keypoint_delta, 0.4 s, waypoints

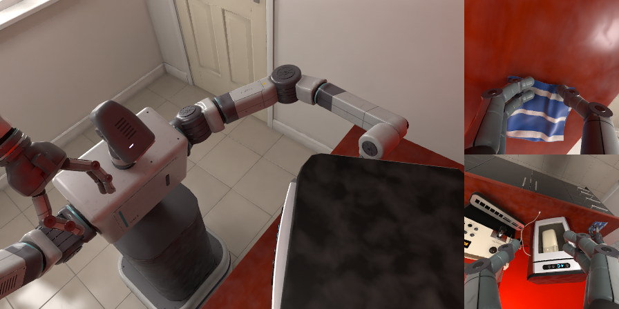R -301 506 299, 47 87 -18, 36 0 93, 69, tips 0 -44 146, 12 43 146, -12 43 147. L 312 939 576, -3 100 1, -93 -3 37, 36, tips 0 33 145, 12 -20 146, -12 -19 146. Camera 1868, -7 78 62, 100 9 0

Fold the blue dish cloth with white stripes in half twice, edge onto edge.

R501500500499500496502500504t500500500i500500500m500500500 L496476505491498498502501504t500500500i500500500m500499501
